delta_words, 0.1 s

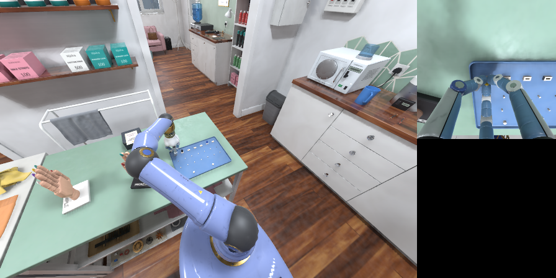R -215 696 556, 0 100 0, 100 0 -8, 2, tips 0 -7 147, 7 4 147, -10 5 147. Base. Camera 731, 0 72 69, 100 0 0

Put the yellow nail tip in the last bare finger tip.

R up 1 close 2t500505498i496497498m506497497
